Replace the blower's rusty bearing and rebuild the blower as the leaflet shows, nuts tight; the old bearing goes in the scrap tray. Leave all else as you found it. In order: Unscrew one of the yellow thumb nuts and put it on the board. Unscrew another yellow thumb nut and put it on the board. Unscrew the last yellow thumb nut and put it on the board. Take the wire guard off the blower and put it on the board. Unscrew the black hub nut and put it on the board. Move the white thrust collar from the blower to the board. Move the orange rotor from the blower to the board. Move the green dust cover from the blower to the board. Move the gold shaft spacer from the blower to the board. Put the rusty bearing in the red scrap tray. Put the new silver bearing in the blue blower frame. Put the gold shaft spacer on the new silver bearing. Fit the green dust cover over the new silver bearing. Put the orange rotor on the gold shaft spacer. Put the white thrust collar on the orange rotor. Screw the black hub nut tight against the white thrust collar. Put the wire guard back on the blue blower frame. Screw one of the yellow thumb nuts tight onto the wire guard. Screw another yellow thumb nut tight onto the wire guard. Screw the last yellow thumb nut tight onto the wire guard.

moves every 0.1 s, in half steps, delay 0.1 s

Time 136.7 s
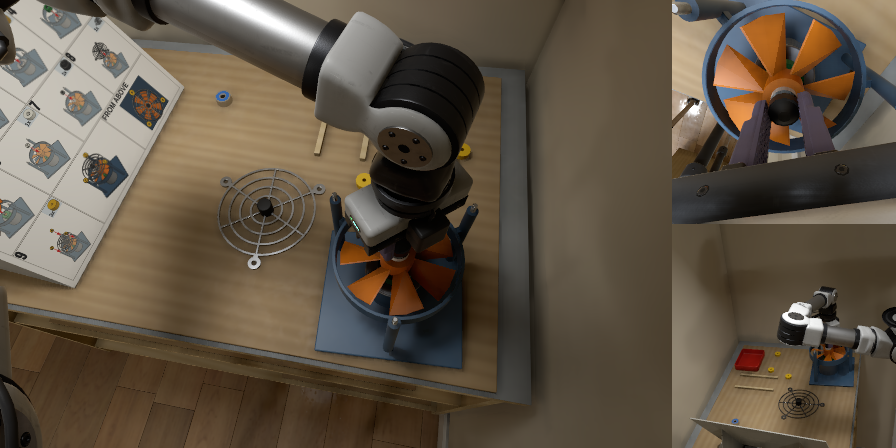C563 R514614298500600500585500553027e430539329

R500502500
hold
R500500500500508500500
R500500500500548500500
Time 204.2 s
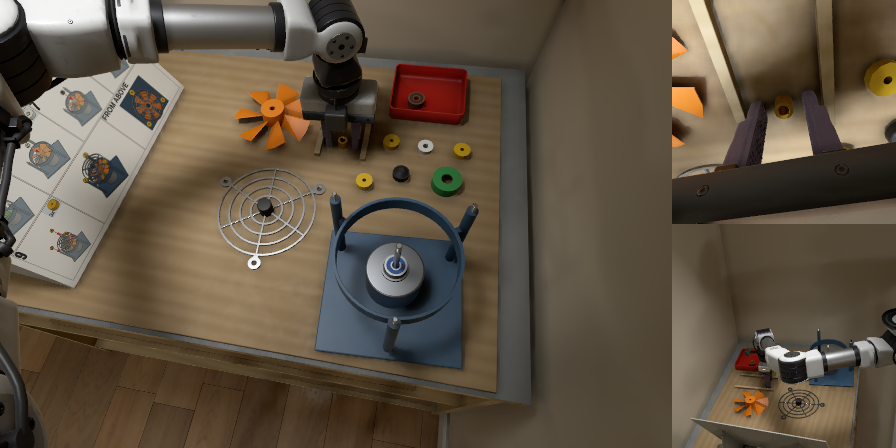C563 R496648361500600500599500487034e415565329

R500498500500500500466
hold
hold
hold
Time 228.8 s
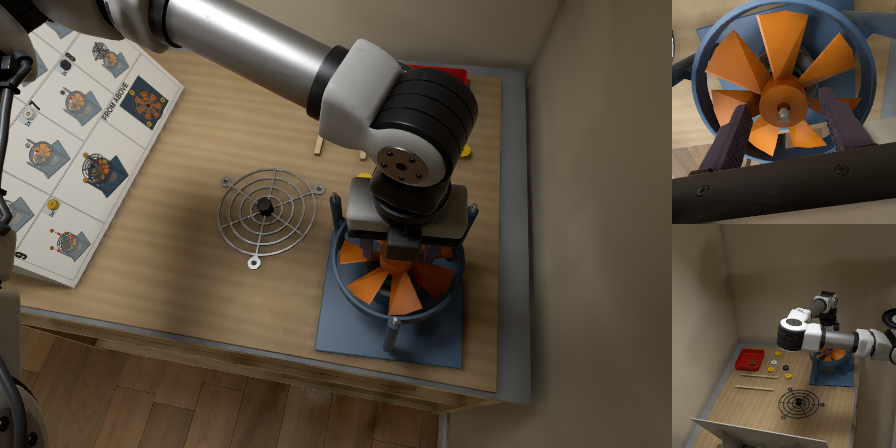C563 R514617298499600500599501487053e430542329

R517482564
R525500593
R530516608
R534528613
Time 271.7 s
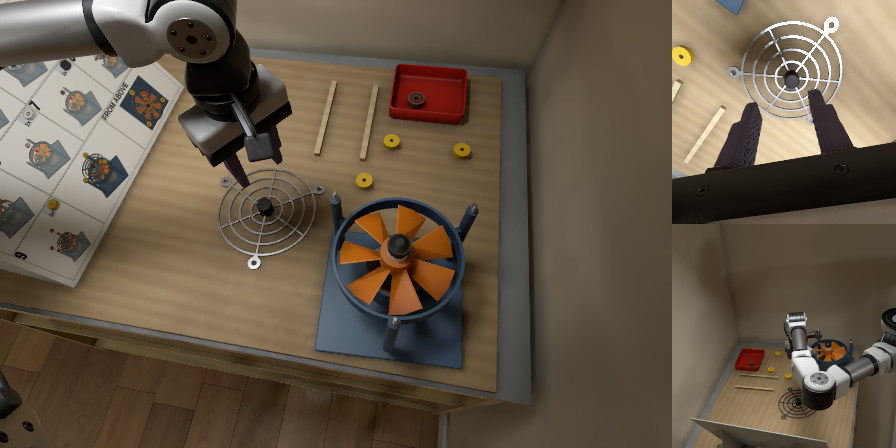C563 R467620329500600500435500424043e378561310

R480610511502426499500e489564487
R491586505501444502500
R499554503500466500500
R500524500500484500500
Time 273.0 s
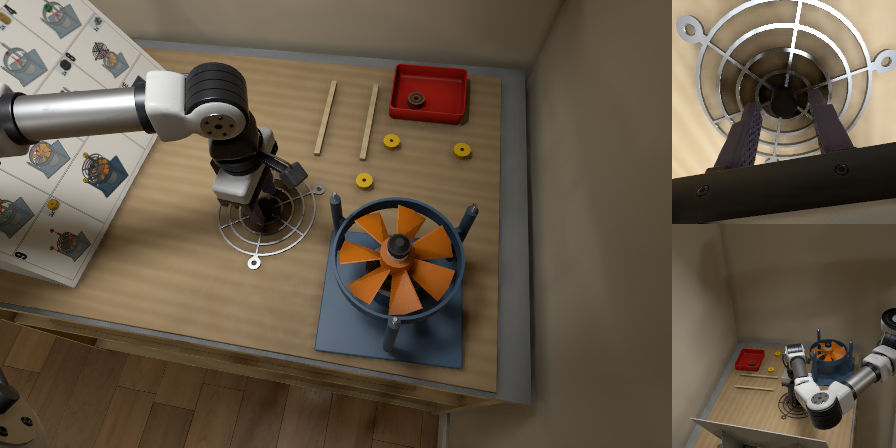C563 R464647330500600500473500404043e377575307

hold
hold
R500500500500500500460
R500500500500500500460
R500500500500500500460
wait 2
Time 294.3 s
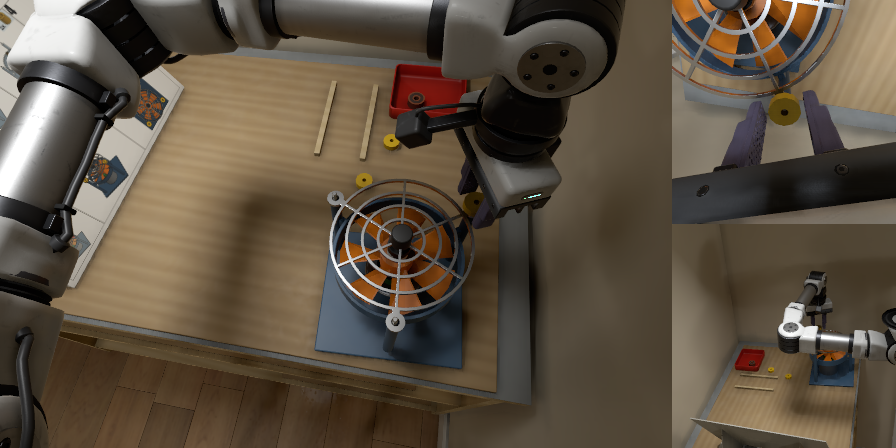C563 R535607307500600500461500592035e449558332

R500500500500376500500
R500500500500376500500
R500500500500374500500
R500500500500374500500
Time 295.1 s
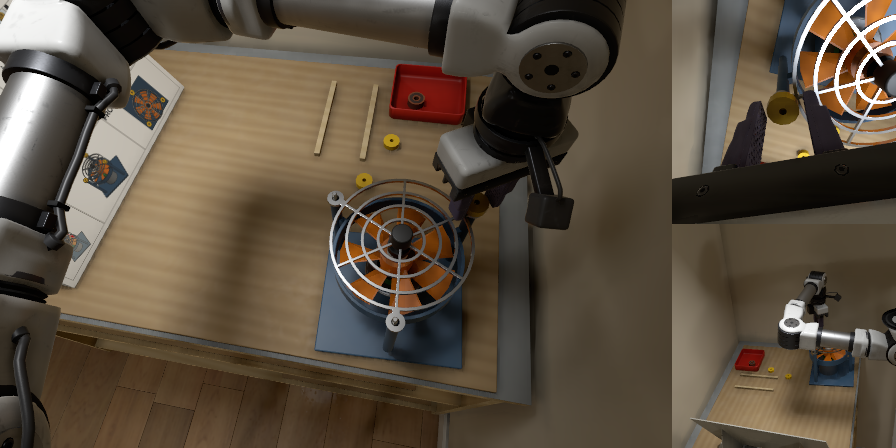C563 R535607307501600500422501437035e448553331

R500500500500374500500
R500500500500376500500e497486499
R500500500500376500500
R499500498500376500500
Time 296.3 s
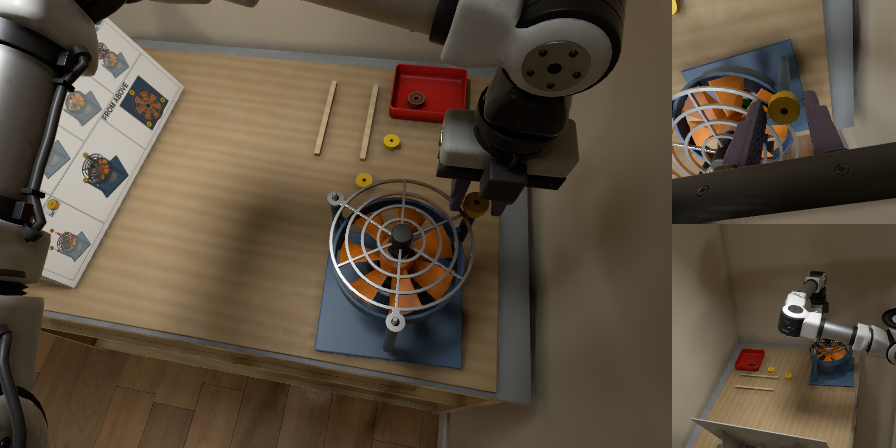C563 R535607307499600500600501505035e448540329

R500500500500382500465
R500500500500424500500
R500500500500470500500
hold
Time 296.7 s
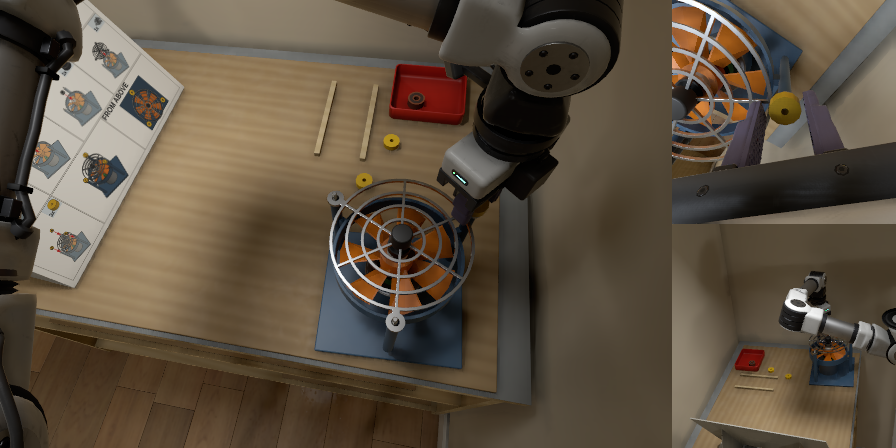C563 R535607307500600500576500566034e448536328

R500500500500500500500
hold
hold
hold
R497500499500548500500
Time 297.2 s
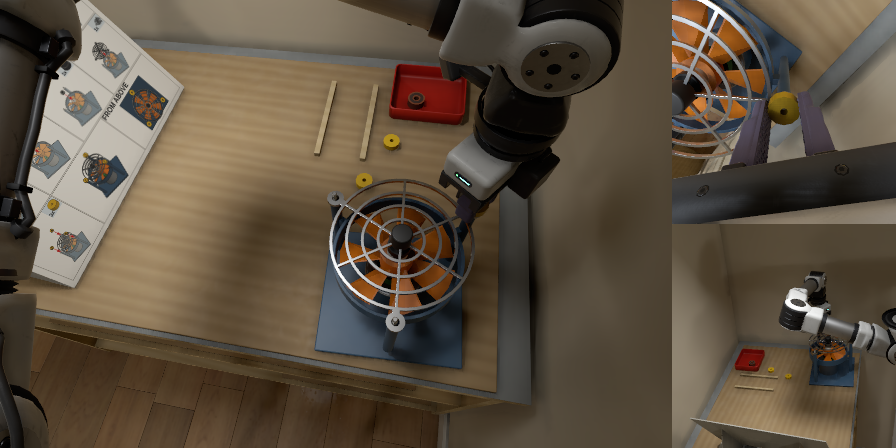C563 R535607307500600500575500566026e448536328

R499500498500598500500
R499498498500624500500e501536510
R499498498500626500500
R499498498500626500500
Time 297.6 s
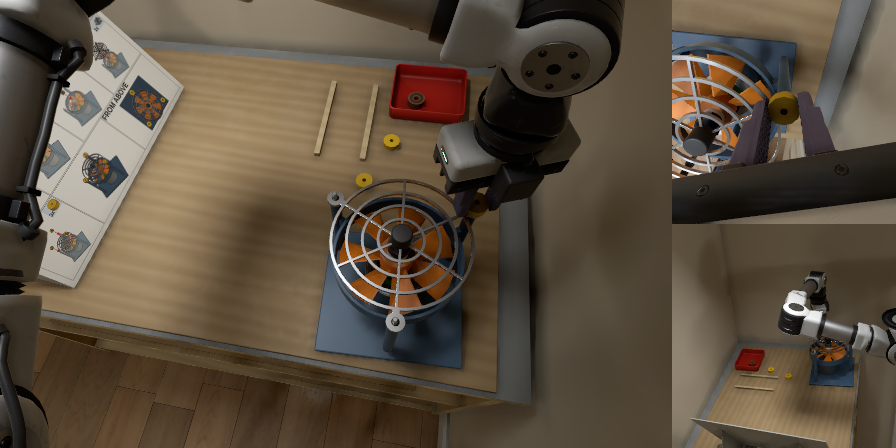C563 R535607307500600500600500498026e448542329

R497498499500626500500
R497498499500626500500
R497498499500626500500
R497498499500626500500
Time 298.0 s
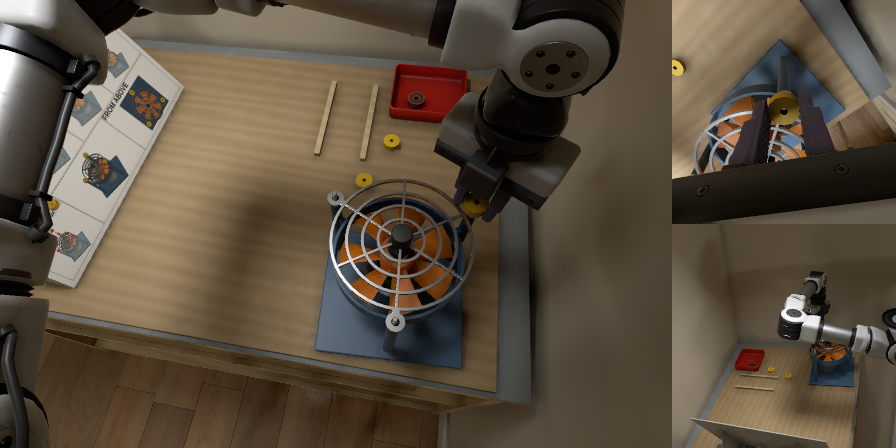C563 R535607307500600500554500416026e448546330

R498498501500626500500
R497498499500626500500
R497498499500626500500
R497498499500626500500
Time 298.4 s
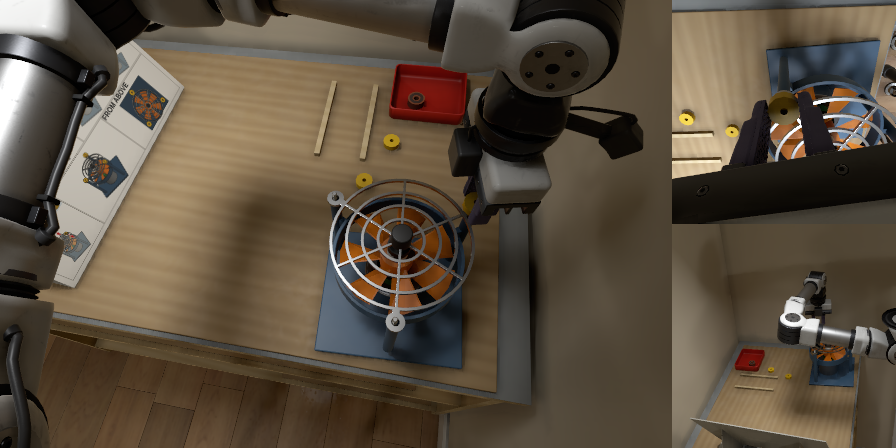C563 R535607307500600500481500402026e448550331

R497498499500626500500
R497498499502628499500e499522503
R497498499502628499500
R497498499500626500500
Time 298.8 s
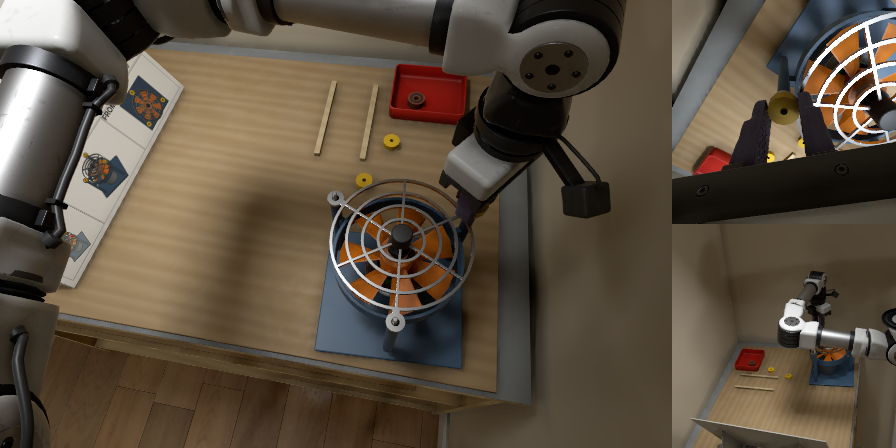C563 R535607307500600500412500452026e448554331

R497498499500626500500
R497498499500626500500
R498498501500626500500
R498498501500626500500
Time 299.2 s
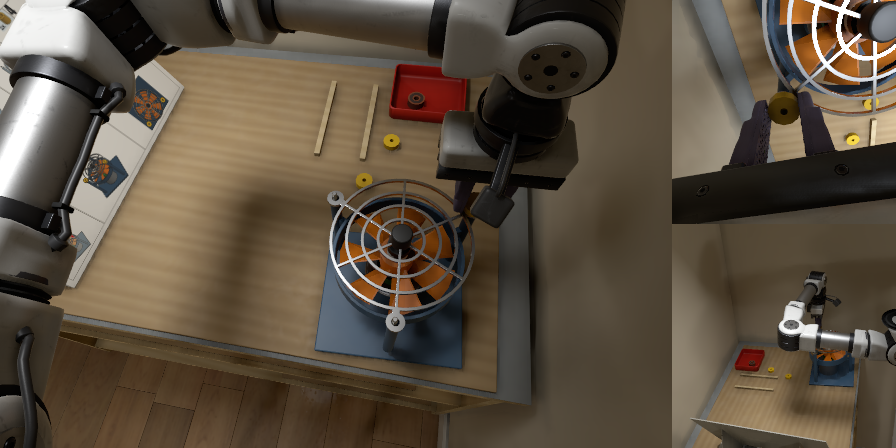C563 R535607307501600500407501537026e449557332

R498498501500626500500
R498498501500626500500
R498498501500618500514
R498498501500578500509
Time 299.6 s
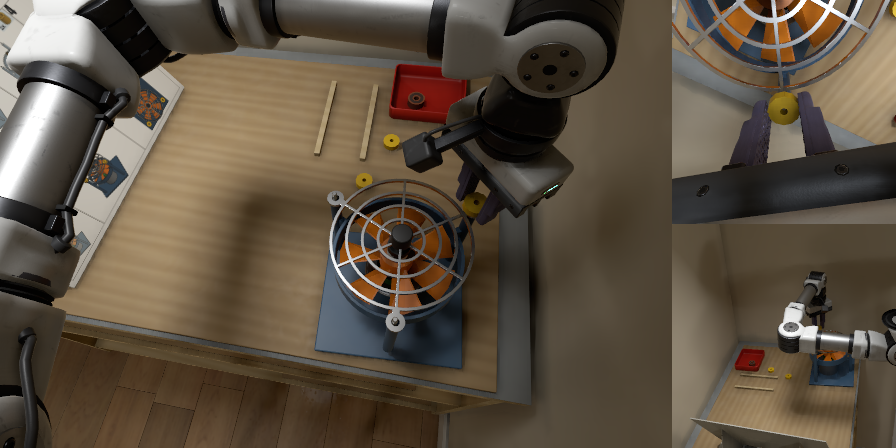C563 R535607307500600499475501597029e449559332

hold
R500498500500506500500
R500500500
hold
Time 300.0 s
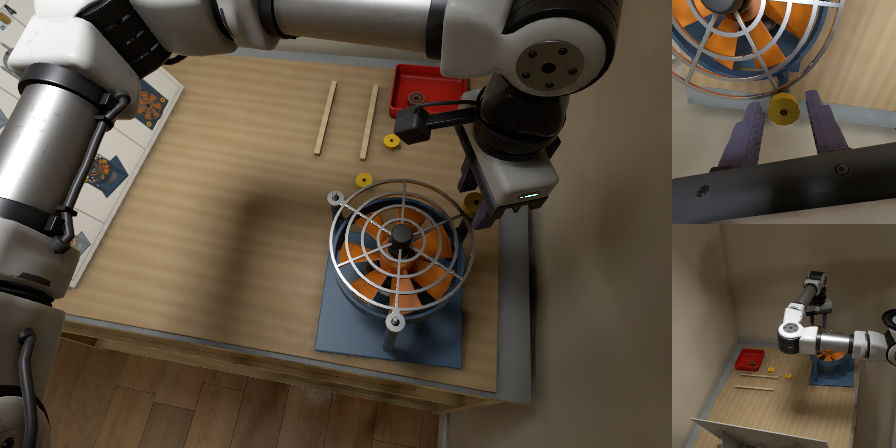C563 R535607307500600499481501598035e449559332

R500500500500492500500
R500500500500452500500e500500500
R500500500500406500500
R500500500500380500500
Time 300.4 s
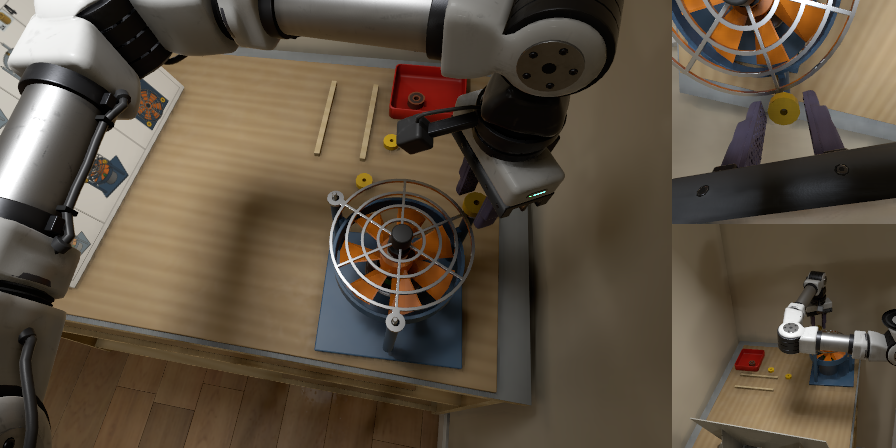C563 R535607307500600500451501587035e449559332

R500500500500374500500e502492499
R499500498500374500500
R500500500500376500500
R500500500500376500500
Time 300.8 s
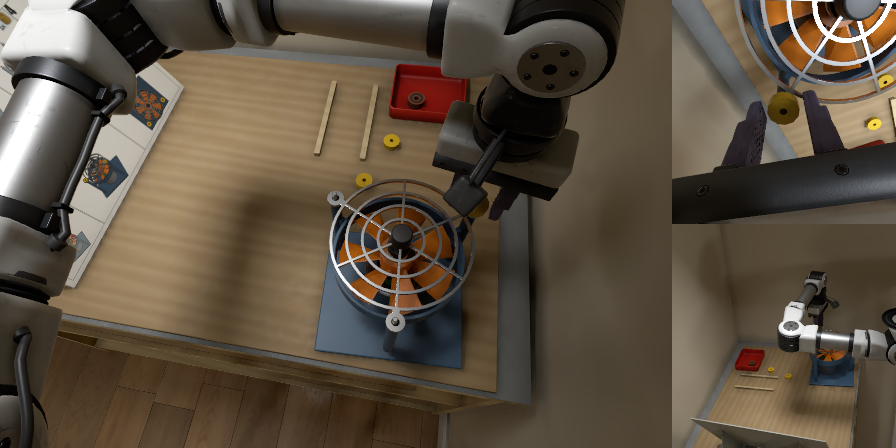C563 R535607307501600500402500519035e448556332

R501500502500374500500
R502500499500374500500
R500500500500374500500
R500498500499376498500e497490499
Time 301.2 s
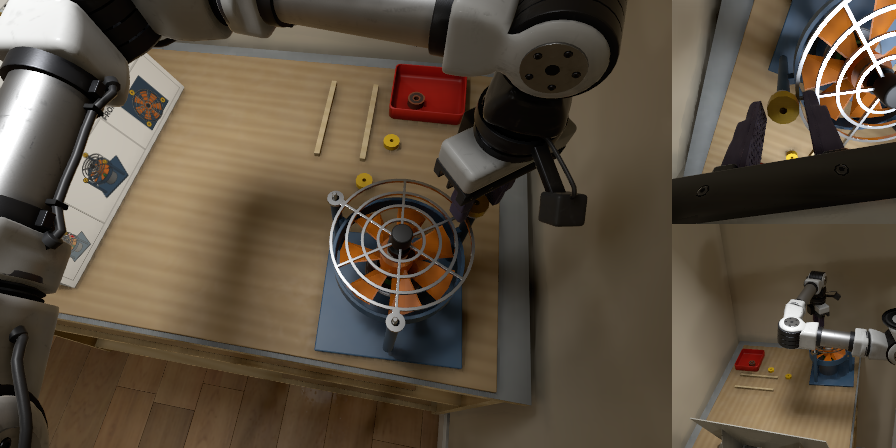C563 R535607307500600501423500436035e449553331

R500500500499376498500
R499500498500374500500
R499500498500374500500
R502498499500374500500
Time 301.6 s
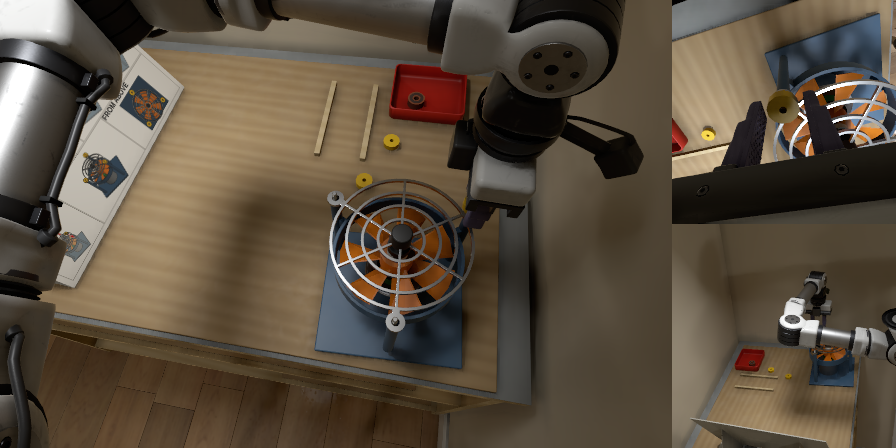C563 R535607307500600501500501400035e448550331

R500500500500376500500
R500500500500376500500
R500500500500374500500e495482497
R500500500500374500500
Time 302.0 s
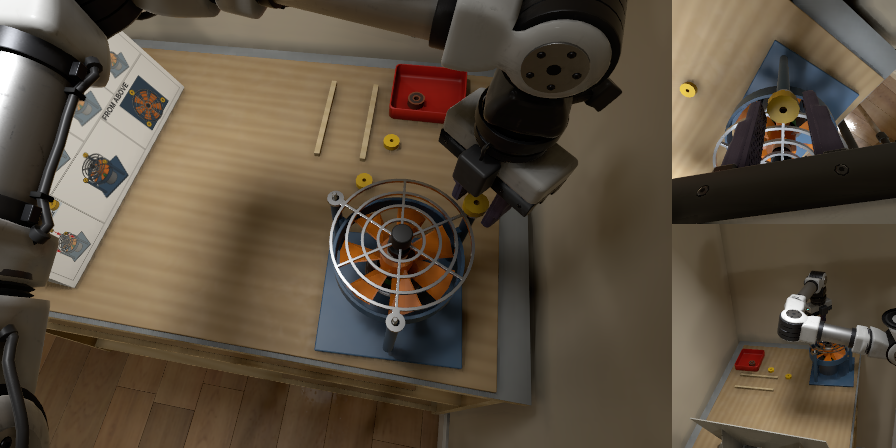C563 R535607307499600500577501436035e448545330

R500500500500374500500
R500500500500376500500
R500500500500376500500
R500500500500374500500e500476494
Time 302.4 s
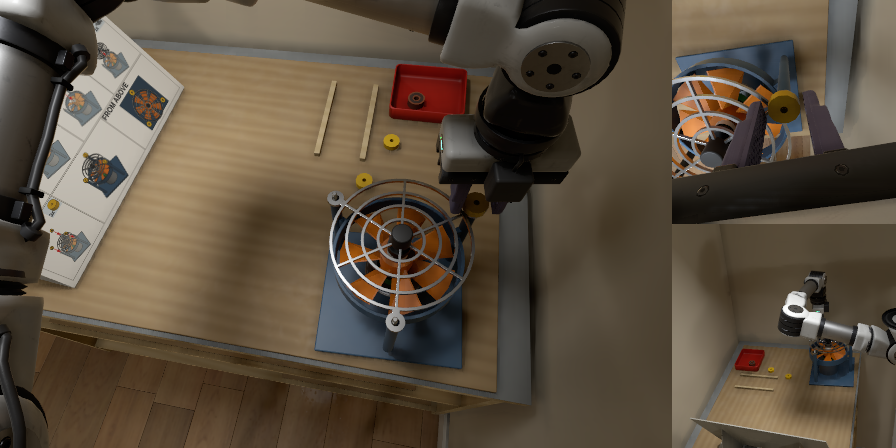C563 R535607307499600500598501518035e448540329

R500498500502382499465
R500500500500424500500
R500500500500470500500
hold
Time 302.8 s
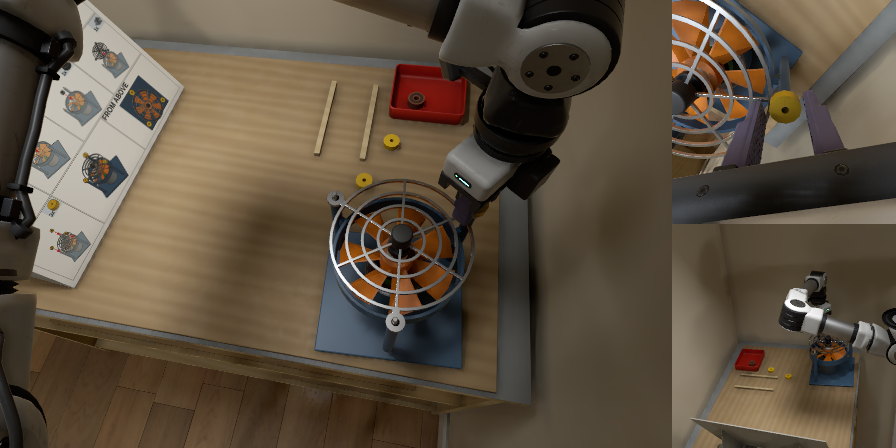C563 R535607307500600500574500567027e448536328

R498500501500500500500
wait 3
R500500500500548500500
R500500500500598500500
R500500500500624500500
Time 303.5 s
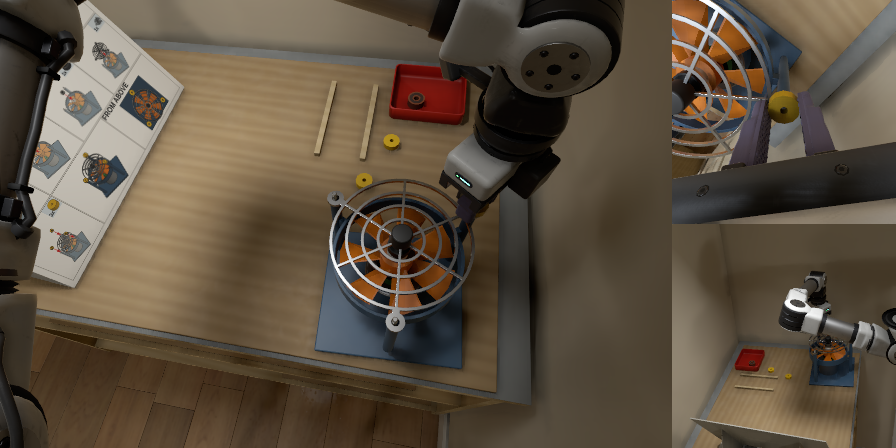C563 R535607307500600500586500551026e448539328

R498500501500624500500
R498500501500624500500
R498500501501626502500e503534508
R500500500501626502500
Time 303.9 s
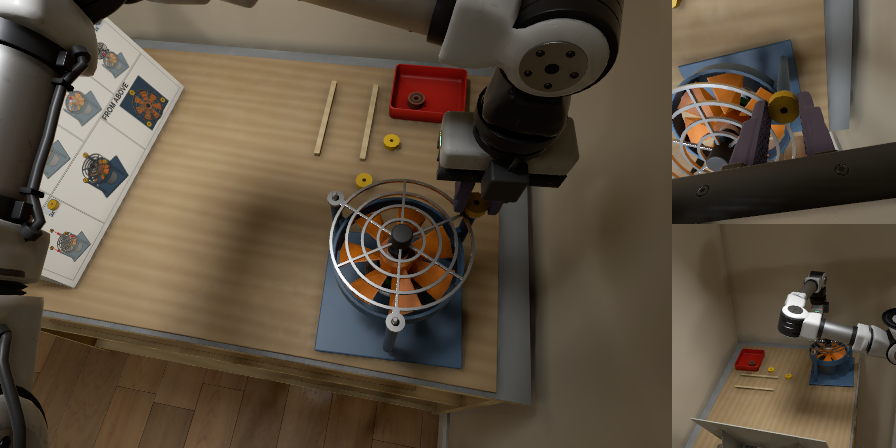C563 R535607307500600500594500467026e448544330

R500500500500626500500
R500500500500626500500
R500500500500626500500
R500500500500626500500
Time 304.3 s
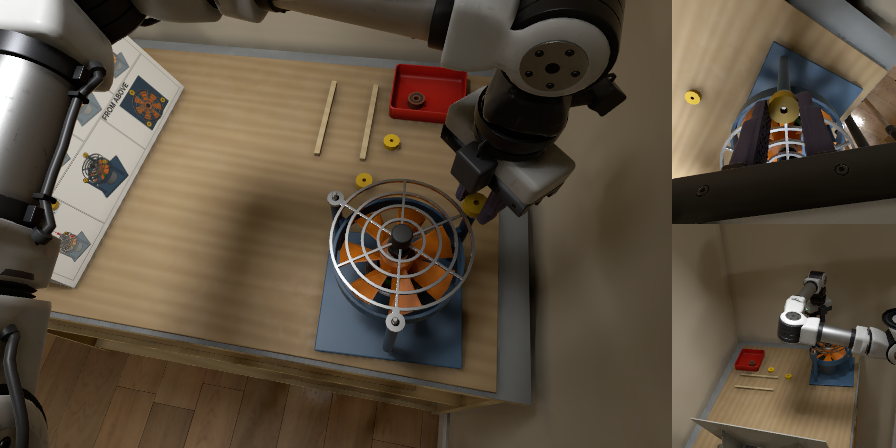C563 R535607307500600500534500406026e448549331

R500500500500624500500
R500500500500624500500
R500500500500626500500
R500500500500626500500
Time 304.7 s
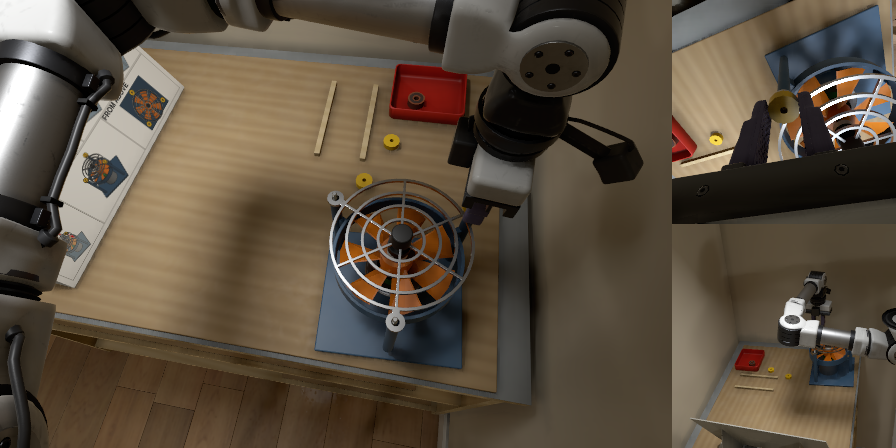C563 R535607307500600500450500413026e448552331

R500500500500626500500
R500500500500626500500
R500500500500626500500e501520502
R500500500500624500500
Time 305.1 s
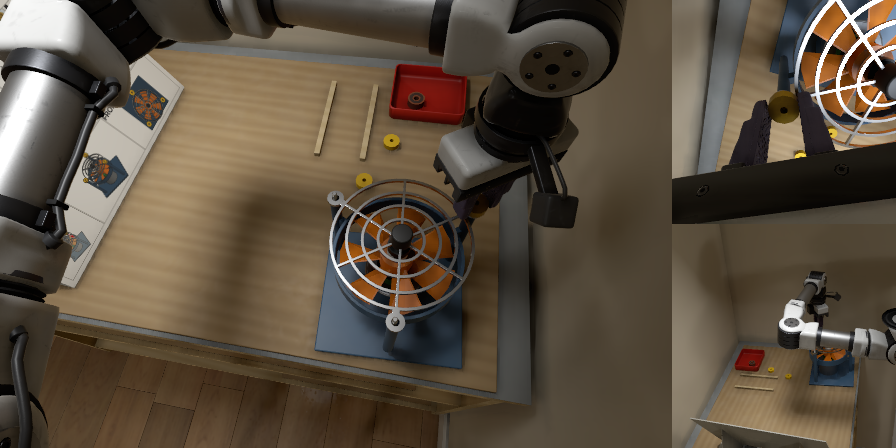C563 R535607307500600500401500483026e449555332

R498500501500624500500
R498500501500626500500
R497500499500626500500
R497500499500626500500
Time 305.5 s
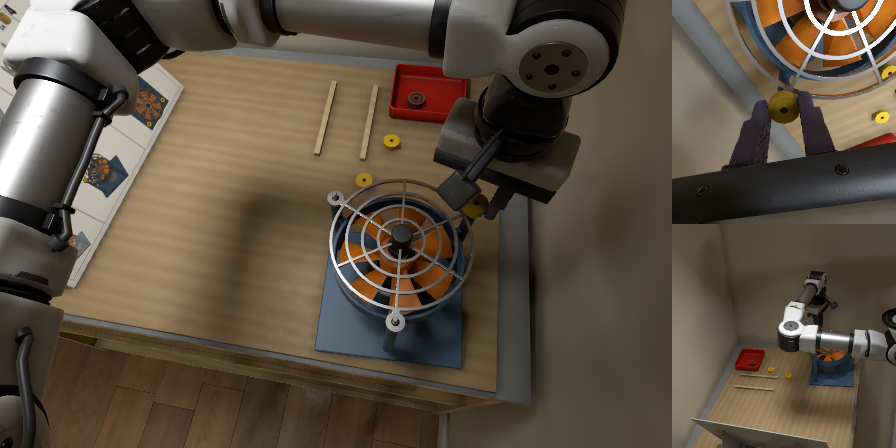C563 R535607307500600500424500565026e449558332

R497500499500618500515
R497500499500576500509
R497500499500532500500
hold
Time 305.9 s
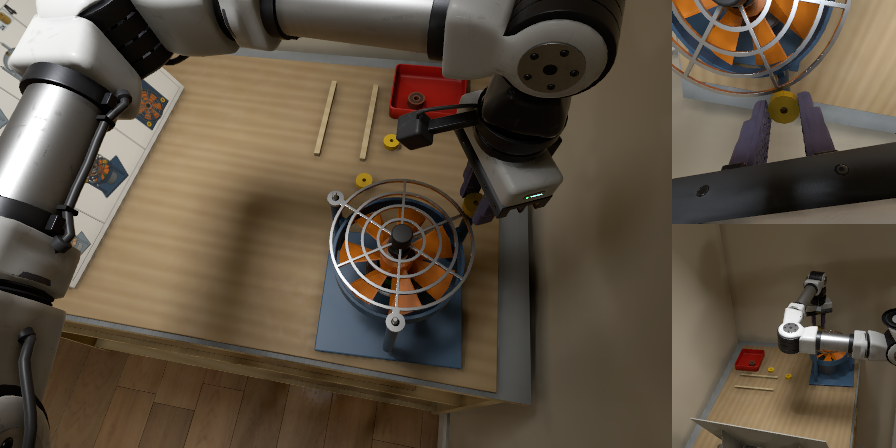C563 R535607307501600500480500598027e449559332

hold
hold
R502500499500492500500
R500500500500450500500e500500500
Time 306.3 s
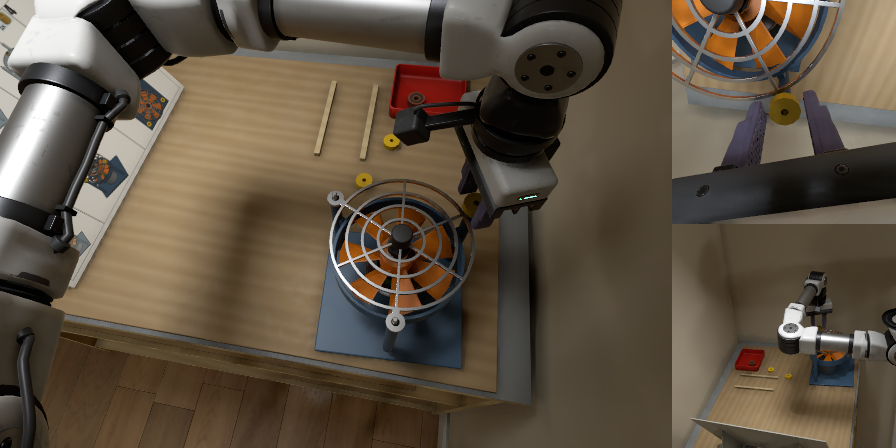C563 R535607307500600500481500598035e449559332

R500500500500406500500
R501498502500380500500
R501498502500376500500
R500500500500376500500e502494499
